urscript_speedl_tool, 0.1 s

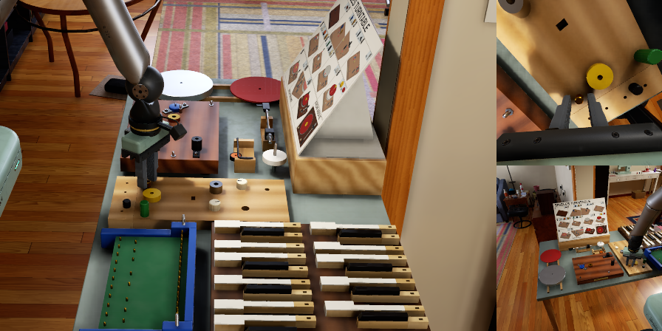R -177 870 1385, 0 100 0, -48 0 -88, 26. Base. Camera 1673, 2 51 86, 100 -5 0

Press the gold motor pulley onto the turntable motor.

speedl(in_tool([-0.002, -0.009, 0.009, 0.00, 0.00, 0.00]), a=5)
rq_move(195)
set_base([0.000, 0.000, 0.00])
